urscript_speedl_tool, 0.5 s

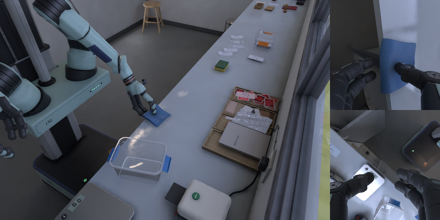R -430 479 395, 0 100 0, -18 0 98, 44, tips 0 -34 176, 15 32 178, -15 32 178. L -84 768 831, 48 82 -31, 68 -57 -45, 38, tips 0 31 177, 15 -30 178, -15 -30 178. Camera 773, 0 67 74, 100 0 0

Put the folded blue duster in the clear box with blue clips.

speedl(in_tool([0.000, 0.000, 0.000, 0.00, 0.00, 0.00]), a=5) # right
rq_move(180) # right
set_thumb([0.000, 0.000, 0.000]) # right
set_index([0.000, 0.000, 0.000]) # right
set_middle([0.000, 0.000, 0.000]) # right
speedl(in_tool([0.002, 0.004, -0.007, -0.01, -0.08, 0.10]), a=5) # left
rq_move(217) # left
set_thumb([0.000, -0.014, 0.000]) # left
set_index([0.000, 0.011, 0.000]) # left
set_middle([0.000, 0.011, 0.000]) # left
